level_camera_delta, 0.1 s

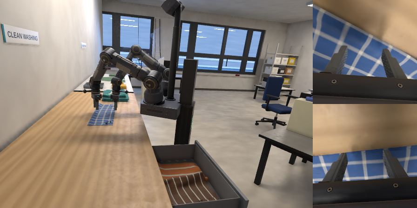R -314 463 1419, -2 100 0, 15 1 -99, 63. L -474 464 1394, 0 100 0, -54 0 84, 60. Base. Camera 1318, 2 28 96, 100 -7 0

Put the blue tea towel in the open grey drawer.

R489505498500499500500 L499505498500518500503 B500500500
